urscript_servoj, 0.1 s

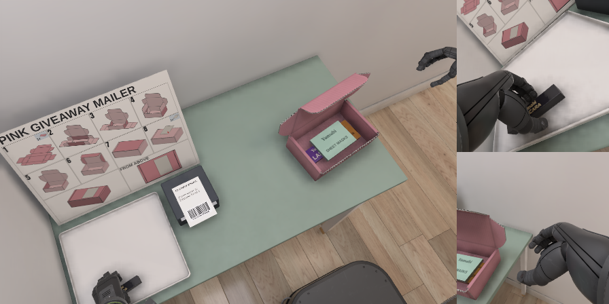R joints 62 75 -72 94 115 -32 7, 555 -310 972, 4 62 -78, 100 5 8, 42, tips 13 12 105, 18 67 105, 3 67 105, -10 67 102, -23 69 92. L joints 78 82 -123 65 144 -16 -44, 434 627 799, 0 0 -100, -99 -15 0, 39, tips 13 -14 104, 18 -65 105, 3 -65 105, -11 -66 103, -23 -68 91. Torso joints 728. Base. Camera 270 408 1738, 37 -18 -91, -44 -90 0
servoj([1.0760, 1.3014, -1.2568, 1.6387, 2.0117, -0.5649, 0.1289]) # right
rq_move(122) # right
set_thumb([0.013, 0.012, 0.105]) # right
set_index([0.018, 0.067, 0.105]) # right
set_middle([0.003, 0.067, 0.105]) # right
set_ring([-0.010, 0.067, 0.102]) # right
set_little([-0.023, 0.069, 0.092]) # right
servoj([1.3609, 1.4229, -2.1394, 1.1416, 2.5172, -0.2757, -0.7760]) # left
rq_move(132) # left
set_thumb([0.013, -0.014, 0.104]) # left
set_index([0.018, -0.065, 0.105]) # left
set_middle([0.003, -0.065, 0.105]) # left
set_ring([-0.011, -0.066, 0.103]) # left
set_little([-0.023, -0.068, 0.091]) # left
set_torso([0.728])
set_base([0.000, 0.000, 0.0000])

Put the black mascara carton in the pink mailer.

set_middle([0.003, 0.068, 0.106]) # right
set_ring([-0.010, 0.068, 0.102]) # right
servoj([1.3615, 1.4231, -2.1400, 1.1420, 2.5164, -0.2756, -0.7753]) # left
rq_move(159) # left
set_thumb([0.013, -0.019, 0.104]) # left
set_index([0.018, -0.060, 0.105]) # left
set_middle([0.003, -0.060, 0.105]) # left
set_ring([-0.011, -0.060, 0.103]) # left
set_little([-0.023, -0.062, 0.091]) # left
set_base([0.000, 0.000, -0.0003])
